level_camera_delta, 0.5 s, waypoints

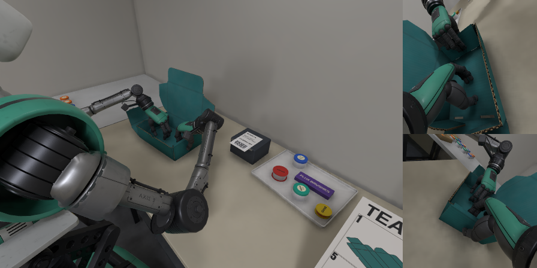R -82 536 700, -13 98 14, -73 -20 65, 22, tips 15 24 125, 23 61 124, 6 60 124, -11 49 66, -21 39 54. L -201 559 804, 1 100 1, -89 0 46, 40, tips 15 -20 124, 24 -76 125, 6 -73 125, -10 -40 61, -21 -40 55. Base. Camera 576, -1 57 82, 100 2 0

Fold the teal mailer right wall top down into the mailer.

R506506497499501502478t506550476i498484493m499483492r501496496l500501498 L499517501499500501499t500500501i500501501m500499500r500500501l500500501 B500500500
